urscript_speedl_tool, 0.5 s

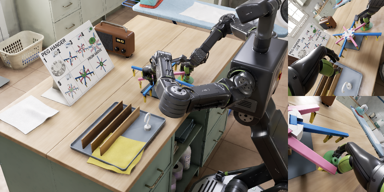R 228 1144 1698, 0 100 0, -30 0 95, 22, tips 15 27 124, 24 62 125, 6 65 125, -10 41 66, -21 39 59. L 51 961 1369, -1 100 0, 34 1 -94, 22, tips 15 -28 125, 24 -65 126, 6 -66 125, -10 -40 66, -21 -39 59. Base. Camera 1162, 0 60 80, 100 0 0

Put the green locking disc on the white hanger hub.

speedl(in_tool([-0.004, -0.001, -0.013, 0.00, 0.00, 0.00]), a=5) # right
rq_move(240) # right
set_thumb([0.000, 0.007, -0.003]) # right
set_index([0.000, -0.004, -0.002]) # right
set_middle([-0.002, -0.005, -0.003]) # right
set_ring([-0.002, 0.000, -0.007]) # right
set_little([0.002, 0.002, -0.005]) # right
speedl(in_tool([0.000, 0.000, 0.000, 0.00, 0.00, 0.00]), a=5) # left
rq_move(197) # left
set_thumb([0.000, 0.000, 0.000]) # left
set_index([0.000, 0.000, 0.000]) # left
set_middle([0.000, 0.000, 0.000]) # left
set_ring([0.000, 0.000, 0.000]) # left
set_little([0.000, 0.000, 0.000]) # left
set_base([0.000, 0.000, 0.000])
